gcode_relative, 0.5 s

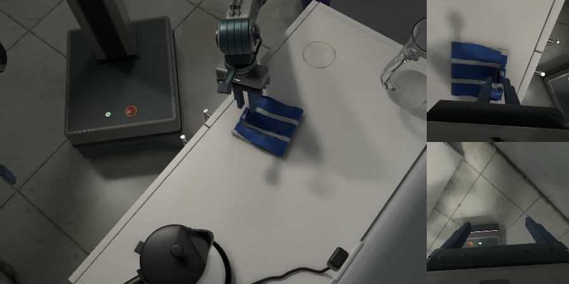R 599 -240 699, 0 0 -100, 0 -100 0, 110. L 551 460 845, 23 4 -97, -53 -83 -16, 22. Camera 1101 413 1839, -42 -4 -91, 10 99 -9

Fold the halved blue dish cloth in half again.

T1 G91 G1 X0.0 Y-0.1 Z0.0
T2 G91 G1 X1.9 Y-0.8 Z-2.7 A-1.0 B0.9 C-0.6 S22.4
